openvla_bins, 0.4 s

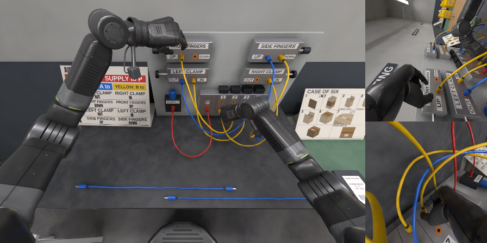R 243 -36 753, 36 -18 91, -86 32 40, 3, tips 14 34 125, 16 58 126, 6 45 63, -11 43 56, -23 42 51. L -20 -240 502, 23 -12 97, -94 23 25, 14, tips 15 -26 124, 15 -67 126, 6 -44 74, -10 -41 66, -22 -40 59. Base. Head 0 48. Camera 619, 0 -67 -75

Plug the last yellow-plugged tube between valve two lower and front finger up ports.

129 125 129 128 128 128 0 128 134 125 130 121 124 128 128 128 128 128 128 128 128 128 128 128 128 128 128 128 38 128 128 128 128 128 128 128 128 128 128 128 128 128 128 128 128 128 128 128 128
